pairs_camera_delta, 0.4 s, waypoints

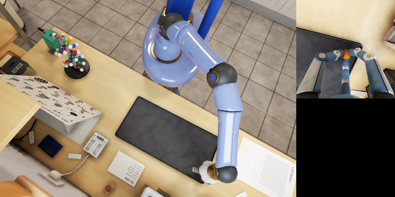R 252 347 877, -6 37 93, -69 66 -31, 15, tips 0 -14 146, 14 9 146, -14 8 146. Base. Camera 961, 6 -38 -92

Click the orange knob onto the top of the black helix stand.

position x=-29 y=-42 z=-39 grip=-15 thumb thumb_x=+0 thumb_y=+20 thumb_z=-12 index index_x=-26 index_y=-15 index_z=-18 middle middle_x=+26 middle_y=-15 middle_z=-18 | base forward=+0 left=+0 turn_left=+0.0
